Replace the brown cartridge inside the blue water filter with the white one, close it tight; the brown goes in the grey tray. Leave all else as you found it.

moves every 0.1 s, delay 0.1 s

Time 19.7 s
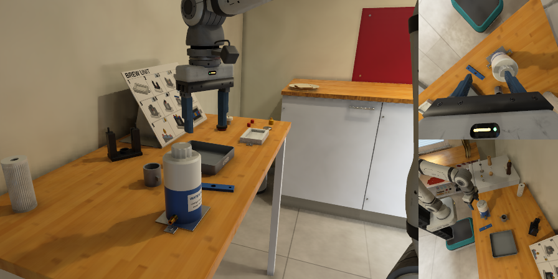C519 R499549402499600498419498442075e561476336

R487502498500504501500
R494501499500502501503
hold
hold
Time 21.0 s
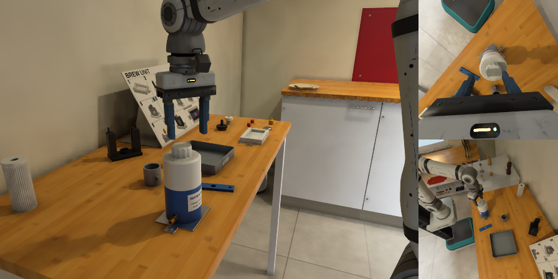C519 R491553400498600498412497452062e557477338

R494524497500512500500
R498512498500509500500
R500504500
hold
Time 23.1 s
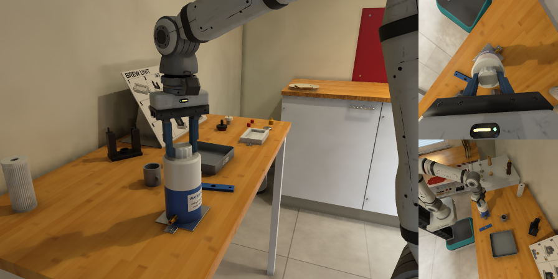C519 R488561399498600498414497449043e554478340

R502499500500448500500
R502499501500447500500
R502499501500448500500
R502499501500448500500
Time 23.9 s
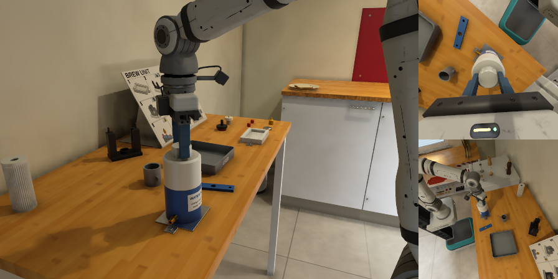C519 R488561401502600498544497410043e554478340

R501499502500448500500
R501499502500448500500
R501499502500448500500
R501499502500448500500
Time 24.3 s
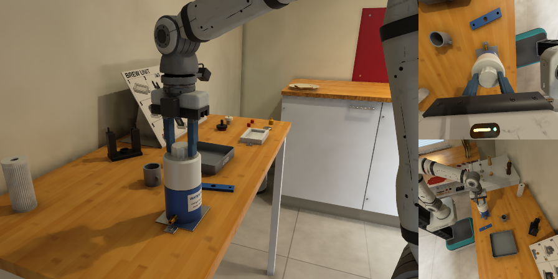C519 R487561402503600499594497465043e554478340

R501499502500448500500
R501499502500449500500
R501499502500458500500
R501499502500470500500
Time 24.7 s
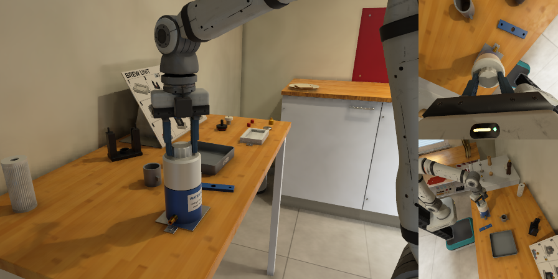C519 R486561401502600501593497536043e554478340

R501499502500483500500
hold
hold
hold
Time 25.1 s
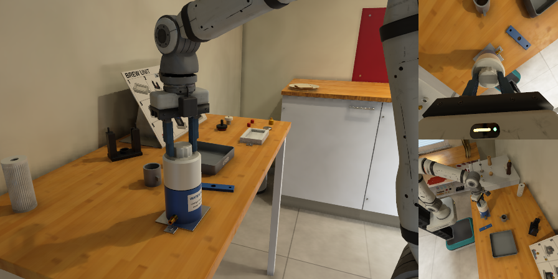C519 R486561401502600502584497555043e554478340

R501499502500500500514
R501499502500500500511
hold
hold
R500500499500506500500
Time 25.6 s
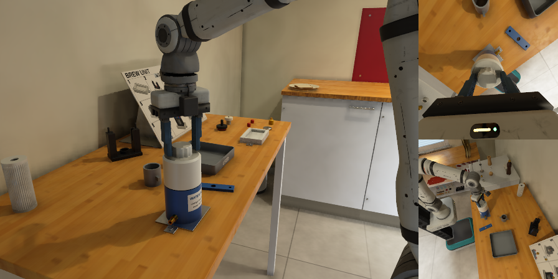C519 R486561402502600502584497554054e554478340

R500500499500517500500
R500500499500531500500
R500500500500545500500
R500500500500554500500
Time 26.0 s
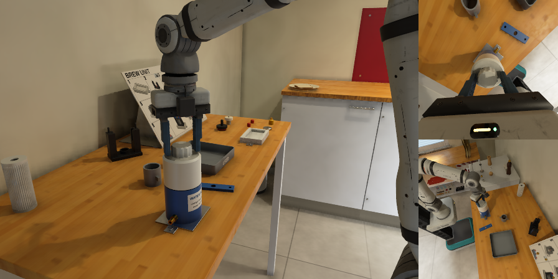C519 R486561402502600501594497533054e554478340

R500500500500556500500
R500500500500557500500
R500499500500557500500
R500499500500557500500
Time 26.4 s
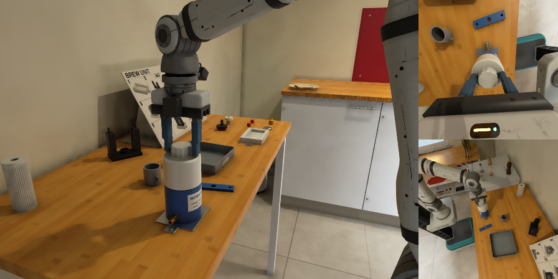C519 R487561402503600499589497455054e554478340

R500499500500556500500
R500500500500556500500
R500500500500557500500
R500500500499557500500
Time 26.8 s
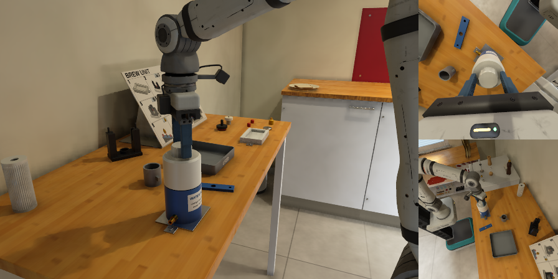C519 R489560401501600498528497404054e554478340

R500500500499557500500
R500500500500557500500
R500500500500556500500
R500500500500556500500
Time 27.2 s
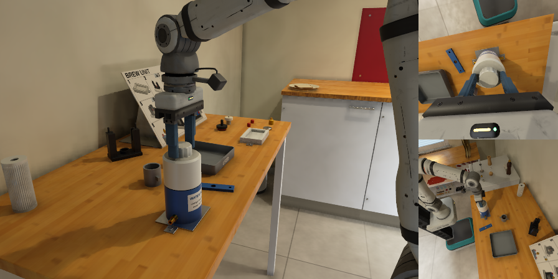C519 R489561400499600497448497415054e554478340

R500500500500557500500
R500500499500557500500
R500500499500557500500
R500500500500557500500
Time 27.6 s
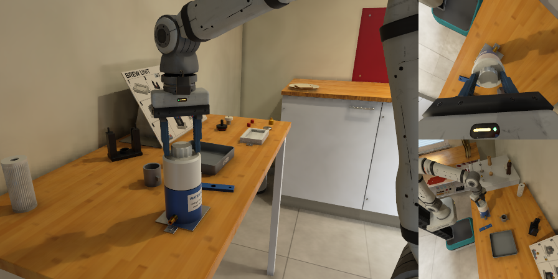C519 R488561399497600499402497481054e554478340

R500500500500557500500
R500500500500556500500
R500500500500556500500
R500500500500557500500
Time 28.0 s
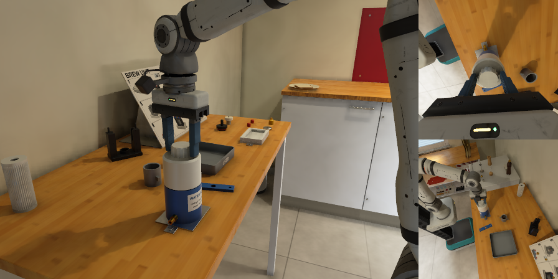C519 R486561398498600501419497559054e554478340

R500500500500557501500
R500499500500550501500
R500499500500539500500
R500500500500525500500
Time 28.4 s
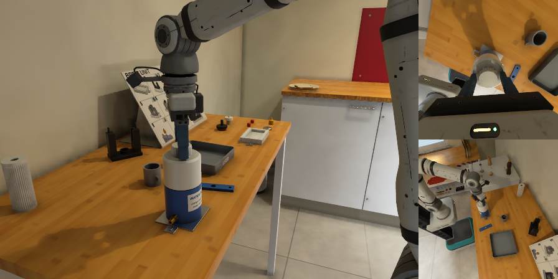C519 R485561399499600503486497599054e554478340

R500500500500512500500
hold
hold
R500500500500499500460
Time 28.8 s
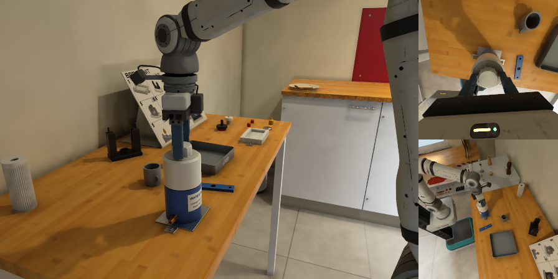C519 R485561400500600503509497600054e554478340

R500500500500499500460
R500500500500500500460
R500500500500500500460
R500500500500500500490
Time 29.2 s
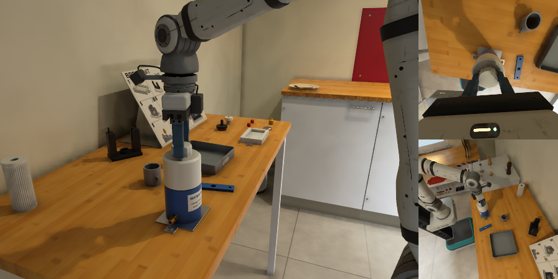C519 R485561400500600503509497600043e554478340

R500500500500500500490
R500500500500494500490
R500500500500483500500
R500500501500469500500
R500500501500455500500
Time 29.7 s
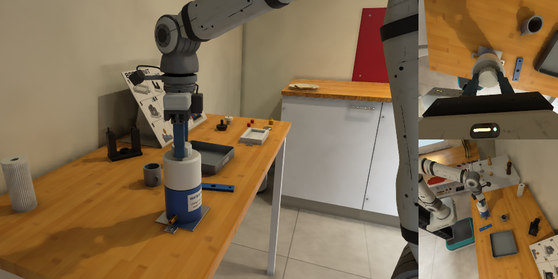C519 R485561400499600503498497600043e554478340

R500500501500446500500
R501500501500443500500
R501500500500443500500
R501500500500444500500
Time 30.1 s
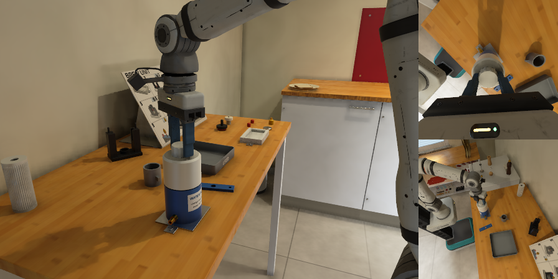C519 R486560399498600501432497573043e554478340

R501500500500444500500
R501500500500443500500
R501500500500443500500
R501500500500443500500
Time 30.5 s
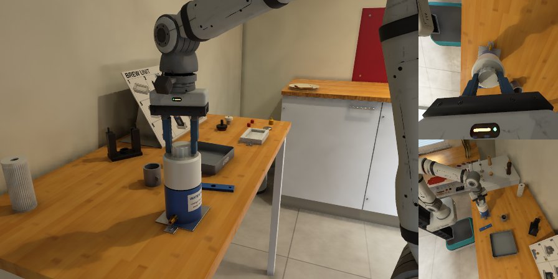C519 R487560399497600499400497500043e554478340

R501500500500443500500
R501500500500443500500
R501500500500444500500
R501500500500444500500
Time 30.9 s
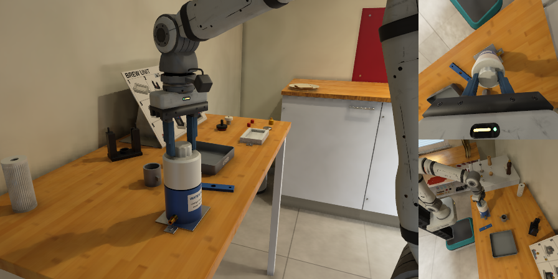C519 R488560399499600497433497426043e554478340

R501500500500443500500
R501500500500443500500
R501500500500443500500
R501500500500443500500
